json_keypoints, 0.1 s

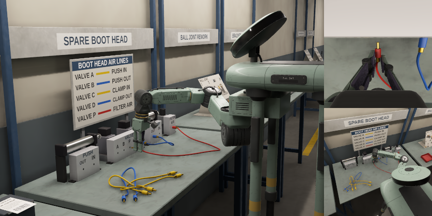R 703 9 49, 12 0 -99, 0 -100 0, 13. Base. Camera -280 1595 576, 47 -87 -18, -88 -47 -2
{"arm": {"points": [687.9, 8.6, 168.0, 702.8, 25.3, 48.9, 702.7, -7.9, 48.9]}, "base": [0.0, 0.0, 0.000]}

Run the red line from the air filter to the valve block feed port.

{"arm": {"points": [695.3, 8.4, 168.7, 710.0, 18.5, 49.6, 710.0, -1.5, 49.6]}, "base": [0.2, -0.1, 0.000]}
